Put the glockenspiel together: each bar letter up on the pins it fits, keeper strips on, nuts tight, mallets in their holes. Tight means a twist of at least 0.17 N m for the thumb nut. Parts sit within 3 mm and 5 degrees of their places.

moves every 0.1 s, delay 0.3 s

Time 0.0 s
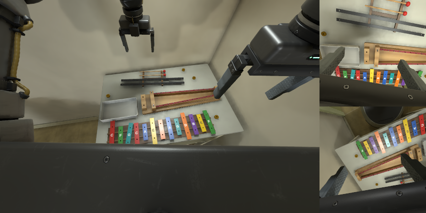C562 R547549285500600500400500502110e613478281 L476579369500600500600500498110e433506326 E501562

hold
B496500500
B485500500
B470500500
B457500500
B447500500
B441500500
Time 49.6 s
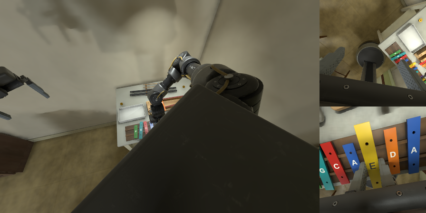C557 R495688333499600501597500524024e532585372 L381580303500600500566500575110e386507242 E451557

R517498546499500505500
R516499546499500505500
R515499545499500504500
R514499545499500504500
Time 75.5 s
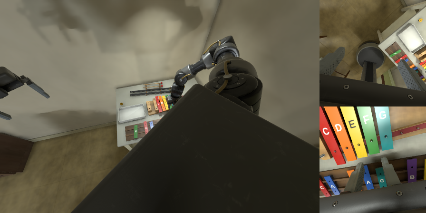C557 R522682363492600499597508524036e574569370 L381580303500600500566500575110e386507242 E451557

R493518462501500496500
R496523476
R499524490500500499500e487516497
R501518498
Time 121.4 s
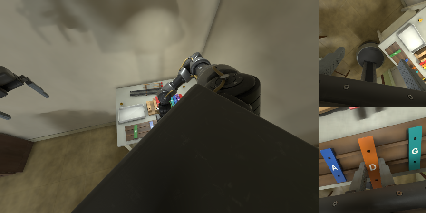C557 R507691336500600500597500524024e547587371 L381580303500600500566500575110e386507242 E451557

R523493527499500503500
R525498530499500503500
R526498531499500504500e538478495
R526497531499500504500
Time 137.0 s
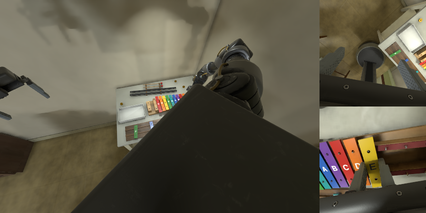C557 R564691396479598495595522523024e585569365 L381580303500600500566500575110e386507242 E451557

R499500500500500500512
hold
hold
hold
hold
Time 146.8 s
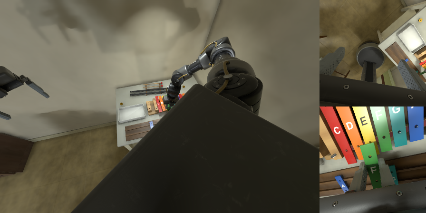C557 R518682365488599497598513518024e570570371 L381580303500600500566500575110e386507242 E451557

R535500522500499502500
R534500522500499502500
R534499521500499502500
R533498522500499502500
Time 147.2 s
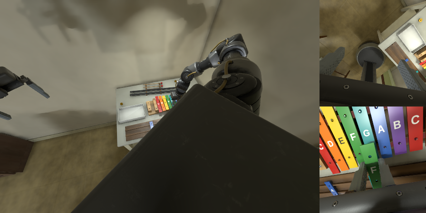C557 R532682375485599496597515519024e580566368 L381580303500600500566500575110e386507242 E451557

R534498522
R534498521500499501500
R534499522500499502500
R533500521499499502500
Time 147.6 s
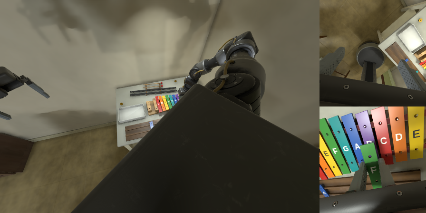C557 R546682384482598496596518521024e587562365 L381580303500600500566500575110e386507242 E451557

R531501519
R527500518500499501500
R523501516
R519503513500499501500
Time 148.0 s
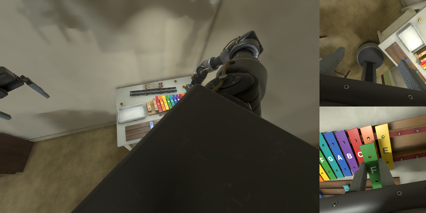C557 R560682393480598495595521522024e590561363 L381580303500600500566500575110e386507242 E451557

R516506510
R510509506
R504510503
R501508500
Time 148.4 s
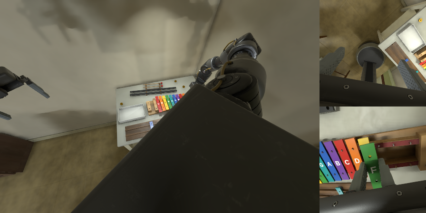C557 R569683399478597494595522523024e589563363 L381580303500600500566500575110e386507242 E451557

R501505500
R499504499
R499504500
R500503500
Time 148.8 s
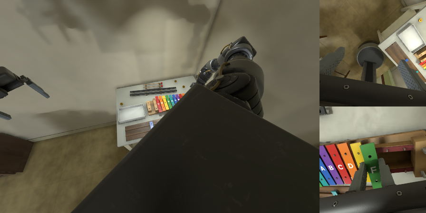C557 R571686400478597494595522523024e587567364 L381580303500600500566500575110e386507242 E451557

R500503500
hold
R499501499
R500501499
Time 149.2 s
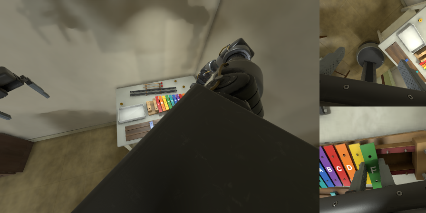C557 R571688400479597494595522523024e586568364 L381580303500600500566500575110e386507242 E451557

hold
hold
hold
R500500500
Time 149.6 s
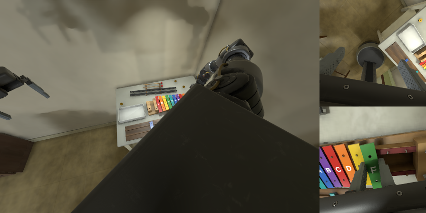C557 R571689400479597494595522523024e585569364 L381580303500600500566500575110e386507242 E451557

hold
R499502500
R500503500
R500503500
R500502500
R499502500
hold
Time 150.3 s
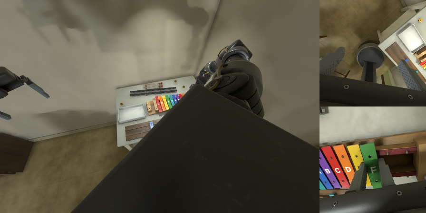C557 R571690400479597494595522523024e585570364 L381580303500600500566500575110e386507242 E451557

hold
hold
R499500500500501501514
R499500500500501501512
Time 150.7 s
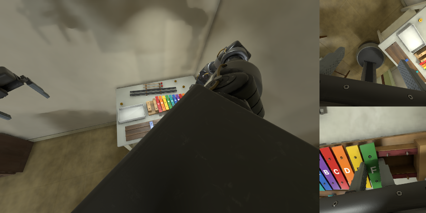C557 R571691400478597494595522523024e584571365 L381580303500600500566500575110e386507242 E451557

R500500500500500500500
hold
hold
hold
hold
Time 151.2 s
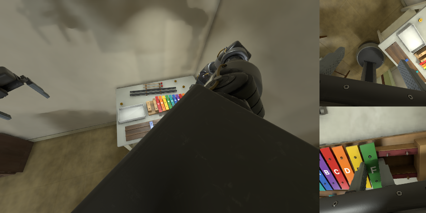C557 R571691400478597494595523522024e584571364 L381580303500600500566500575110e386507242 E451557

hold
hold
hold
R500498499
R500494499
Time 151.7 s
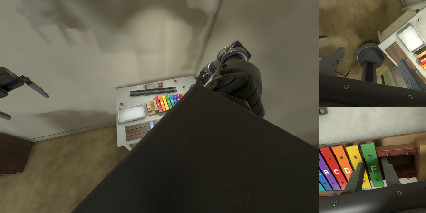C557 R571691401478597494595523522036e584571364 L381580303500600500566500575110e386507242 E451557

R500488499
R499484498
R496481494
R492480489500500499500
R486487479501500498500
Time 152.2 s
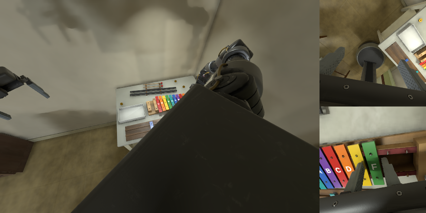C557 R571690400478597494595523522036e586569364 L381580303500600500566500575110e386507242 E451557

R480495471501500497500
R475500466501500496500
R473500463501500496500
R472501461501500496500
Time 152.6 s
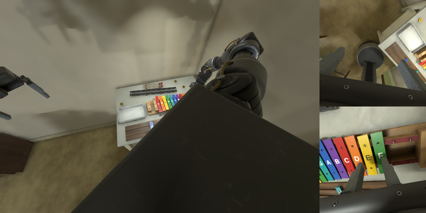C557 R569682397479598495595522522036e591561362 L381580303500600500566500575110e386507242 E451557

R472501459501500496500
R473501459500500496500e492503505
R473500458500500496500
R471500460501500496500
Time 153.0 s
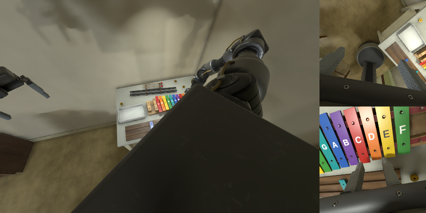C557 R557682381485599497596515523036e593559362 L381580303500600500566500575110e386507242 E451557

R472501460501499495500
R470500460501499496500
R470501461501500496500
R472504463501500496500e467522512
